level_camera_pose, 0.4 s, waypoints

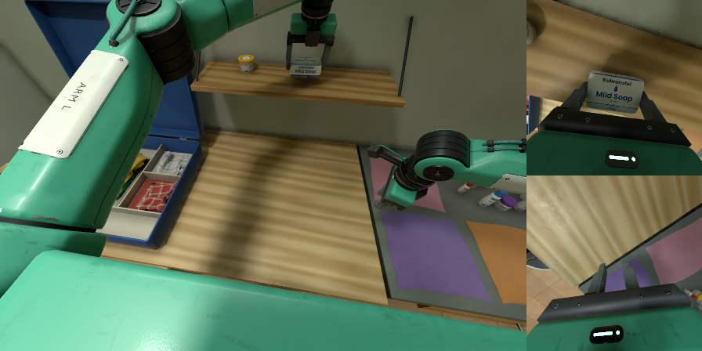R 320 457 279, 3 98 17, 51 -16 84, 30. L 126 252 623, 2 98 21, 100 0 -6, 91. Base. Head 9 52. Camera 648, 0 79 62, 100 0 0
R580614320503598517551484584030 L531563406502598521600500494091 B500500500 E500500

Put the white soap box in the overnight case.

L506562376503597523600499491086 E499500
